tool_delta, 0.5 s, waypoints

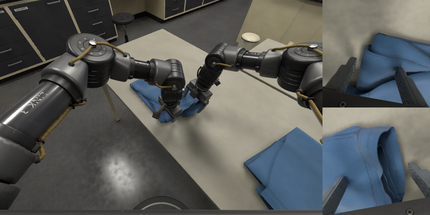R 159 588 491, -19 98 5, 59 16 -79, 104. L 38 592 420, 1 98 20, -57 -16 80, 66. Base. Head 0 52. Camera 627, 0 79 62, 100 0 0

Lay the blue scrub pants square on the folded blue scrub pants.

R501503512 L501498512500500500500 B500500500
